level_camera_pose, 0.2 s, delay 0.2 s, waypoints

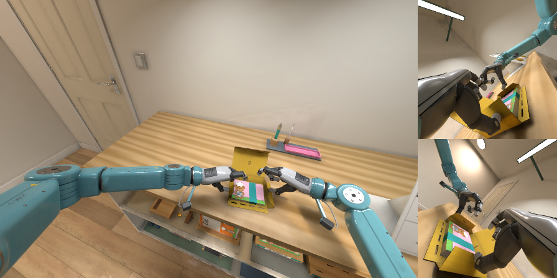R 204 442 309, -59 72 37, -59 -69 41, 41, tips 15 8 117, 15 85 118, 6 43 74. L 98 441 298, 68 72 12, -72 69 -8, 42, tips 15 -8 117, 15 -85 118, 6 -44 75. Base. Head 12 38. Camera 507, 0 62 79, 100 0 0
R551610327441572537441431541041t500500500i500500500m500500500 L524610325568572512428569492042t500500500i500500500m500500500 B500500500 E500500

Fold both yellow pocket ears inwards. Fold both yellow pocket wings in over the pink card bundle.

R551610330445570547472433568041 L528608319566572522425561525049t496506507i500494507 E499500
